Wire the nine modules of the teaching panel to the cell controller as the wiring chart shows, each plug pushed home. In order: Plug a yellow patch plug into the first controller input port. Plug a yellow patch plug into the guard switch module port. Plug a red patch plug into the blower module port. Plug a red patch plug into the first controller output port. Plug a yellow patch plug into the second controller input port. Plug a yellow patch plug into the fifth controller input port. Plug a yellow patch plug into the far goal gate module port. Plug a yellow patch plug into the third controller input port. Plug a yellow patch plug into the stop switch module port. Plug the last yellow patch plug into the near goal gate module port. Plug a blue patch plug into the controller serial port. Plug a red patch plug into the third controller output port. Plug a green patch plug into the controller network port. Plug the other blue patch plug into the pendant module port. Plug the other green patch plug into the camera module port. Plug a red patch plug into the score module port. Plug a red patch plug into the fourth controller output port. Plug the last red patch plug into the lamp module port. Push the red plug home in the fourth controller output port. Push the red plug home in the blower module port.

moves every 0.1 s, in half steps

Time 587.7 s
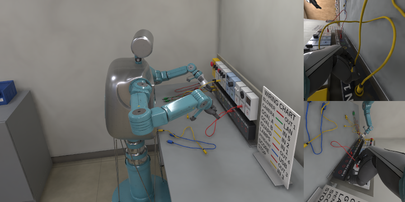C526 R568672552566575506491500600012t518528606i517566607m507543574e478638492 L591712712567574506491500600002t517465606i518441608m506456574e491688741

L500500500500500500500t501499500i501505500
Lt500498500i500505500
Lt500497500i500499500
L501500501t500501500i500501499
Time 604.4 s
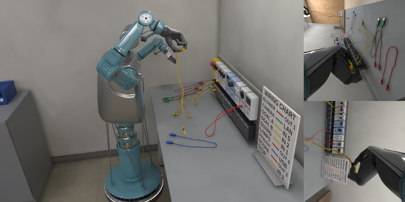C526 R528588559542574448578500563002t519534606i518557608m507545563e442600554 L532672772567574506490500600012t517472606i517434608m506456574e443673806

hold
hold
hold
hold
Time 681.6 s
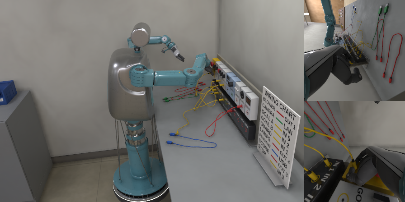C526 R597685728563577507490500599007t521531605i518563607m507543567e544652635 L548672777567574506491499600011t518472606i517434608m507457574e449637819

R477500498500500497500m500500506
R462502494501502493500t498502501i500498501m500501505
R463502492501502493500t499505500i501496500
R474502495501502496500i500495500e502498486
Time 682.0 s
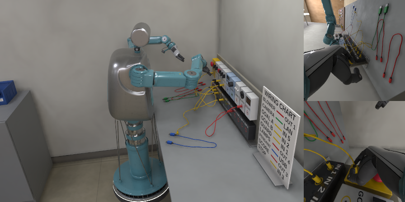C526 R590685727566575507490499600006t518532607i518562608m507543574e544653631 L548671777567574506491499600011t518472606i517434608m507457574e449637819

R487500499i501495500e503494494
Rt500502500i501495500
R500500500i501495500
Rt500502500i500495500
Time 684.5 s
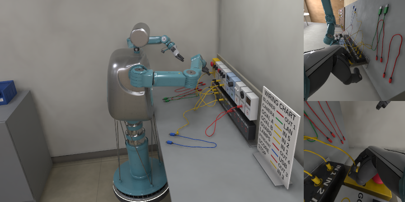C526 R590685728566574507489500599000t520538603i520551604m507545562e544652632 L547671777567574506491499600011t518472606i517434608m507457574e449637819

hold
hold
hold
R535498492
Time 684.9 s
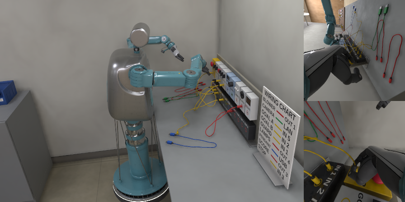C526 R590685728567574508489499599000t520538603i520551604m507545562e544652632 L547671777567574506491499600011t518472606i517434608m507457574e449637819

R531498491
R528500491
R524504490
R524506490
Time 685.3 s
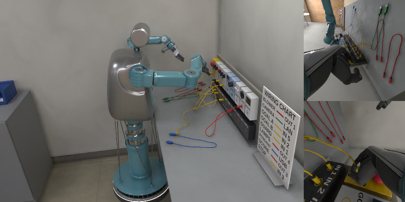C526 R591685727567574507490500599000t519538603i520551605m507545562e544653631 L548671777567574506491499600011t518472606i517434608m507457574e449637819

R525508491
R521506492
R524502492
R527502492
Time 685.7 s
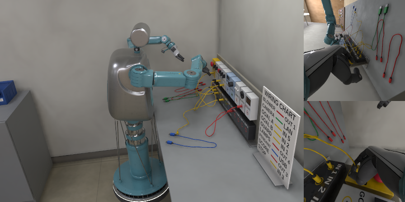C526 R591686727567574507490500599000t519538603i520551605m507545562e544653631 L548671777567574506491499600011t518472606i517434608m507457574e449637819

R528502494
R530502495
R531502494
hold
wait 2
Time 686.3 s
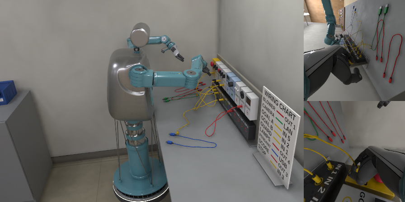C526 R592686727567574507490500599000t520538603i520551604m507545562e544653632 L548671777567574506491499600011t518472606i517434608m507457574e449637819

R520500494t500512496i502490496m500500501
R513500495500502500500t499503500i500499500m500500502
R507500498t498494503i498510503m499499509
R501500499500500500500t498492504i498514503m499499510
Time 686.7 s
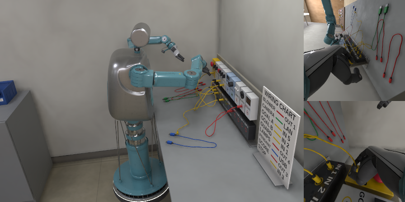C526 R591686727567574507490499600000t519537604i519554605m507544565e544653631 L548671777567574506491499600011t518472606i517434608m507457574e449637819

R487492499t498490504i498515503
R466480498499498501500t499493502i499508501m500500505
R446464496t500497500i500502500m500500502
R435456490
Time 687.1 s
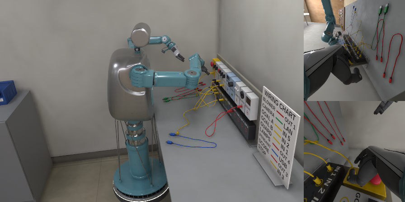C526 R585681727567574507489500599012t517528607i517567608m506544574e545652629 L548672777567574506491499600011t518472606i517434608m507457574e449637819

R437456468
R446464443
R464478422e500486422
R481490407
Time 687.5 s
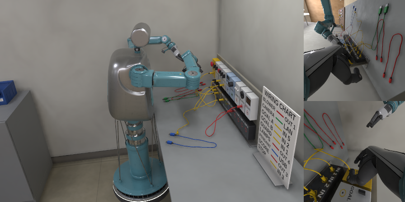C526 R574674716567574508489500599012t518528607i518566608m506544574e545649618 L548672777567574506491500600011t518472606i517434608m507457574e449637819

R489498398
R490500397500502503500
R492500398
R492500398
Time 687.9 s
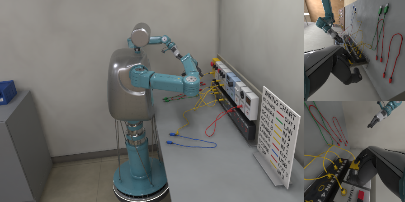C526 R571673695567574507490499599012t518528607i518566608m506544574e540649597 L548672777567574506491500600011t518472606i517434608m507457574e449637819

R492500398
R491500400
R491500400
R492500398e429484413
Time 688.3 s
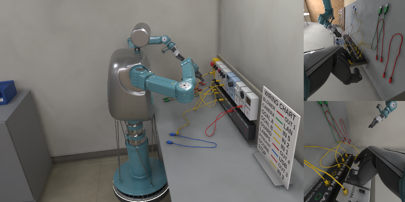C526 R569673673567574507490499599012t518528607i518566608m506544574e529649577 L548672777567574506491500600011t518472606i517434608m507457574e449637819

R492500398e422480420
R492498401
R492498401
R491500400
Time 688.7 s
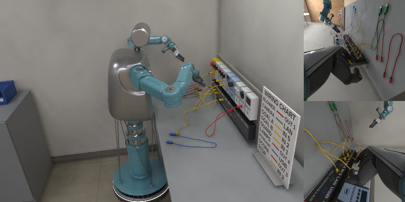C526 R567673651567574507490499599012t518528607i518566608m506544574e510645560 L548672777567574506491500600011t518472606i517434608m507457574e449637819

R491500400
R491500400
R492500401499502501500
R492498401
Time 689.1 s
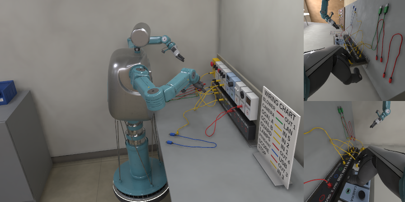C526 R565672630567574507490499600012t518528607i518566608m506544574e489642551 L548672777567574506491500600011t518472606i517434608m507457574e449637819

R492498404
R491498408
R492500424
R494500442
